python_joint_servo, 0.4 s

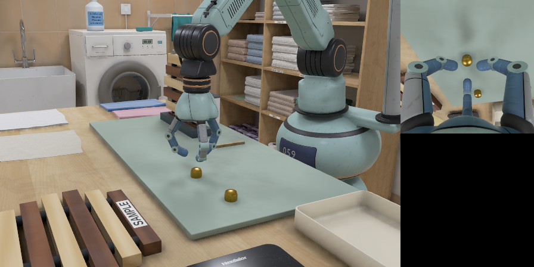R joints -11 34 88 -2 51 -116, 533 105 62, 0 0 -100, -61 79 0, 39, tips 0 -28 133, 24 13 133, -23 14 133. Torso joints 280. Base. Camera 1039 795 363, -58 -77 -28, -80 60 1
arm.servo_j([-0.191, 0.592, 1.531, -0.033, 0.892, -2.017])
arm.gripper.move(0.039)
arm.move_thumb(0.000, -0.028, 0.133)
arm.move_index(0.024, 0.013, 0.133)
arm.move_middle(-0.023, 0.014, 0.133)
torso.move(0.280)
base.move(0.000, 0.000, 0.000)

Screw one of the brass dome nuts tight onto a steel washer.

arm.servo_j([-0.191, 0.611, 1.532, -0.033, 0.870, -2.015])
arm.move_index(0.024, 0.014, 0.133)
arm.move_middle(-0.024, 0.014, 0.133)
